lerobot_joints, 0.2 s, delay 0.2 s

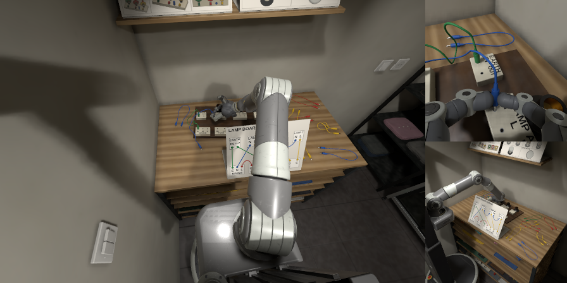R joints 19 68 5 74 56 59 -57, 798 12 63, 42 69 -59, 85 -52 0, 4, tips 0 -16 158, 30 126 155, 0 12 160, -30 126 156. Torso joints 837. Base. Head -9 55. Camera 11 145 876, 56 -9 -82, -16 -99 0
{"j1.pos": 19.2, "j2.pos": 68.1, "j3.pos": 5.1, "j4.pos": 74.1, "j5.pos": 55.7, "j6.pos": 59.1, "j7.pos": -57.3, "grip.pos": 3, "thumb_x.pos": 0.0, "thumb_y.pos": -15.8, "thumb_z.pos": 157.7, "index_x.pos": 30.3, "index_y.pos": 126.3, "index_z.pos": 155.4, "middle_x.pos": 0.0, "middle_y.pos": 11.9, "middle_z.pos": 160.1, "ring_x.pos": -30.3, "ring_y.pos": 126.2, "ring_z.pos": 155.5, "t1.pos": 837.5, "forward.pos": 0.0, "left.pos": 0.0, "turn_left.pos": 0.0, "pan.pos": -9.3, "tilt.pos": 55.1}

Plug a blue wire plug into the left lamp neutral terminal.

{"j1.pos": 16.8, "j2.pos": 66.0, "j3.pos": 2.0, "j4.pos": 74.8, "j5.pos": 53.5, "j6.pos": 57.4, "j7.pos": -52.7, "grip.pos": 0, "thumb_x.pos": 0.0, "thumb_y.pos": -11.8, "thumb_z.pos": 155.4, "index_x.pos": 30.3, "index_y.pos": 126.4, "index_z.pos": 155.2, "middle_x.pos": 0.0, "middle_y.pos": 5.5, "middle_z.pos": 156.6, "ring_x.pos": -30.3, "ring_y.pos": 126.7, "ring_z.pos": 155.0, "t1.pos": 837.5, "forward.pos": 0.1, "left.pos": 0.0, "turn_left.pos": 0.0, "pan.pos": -9.3, "tilt.pos": 55.1}
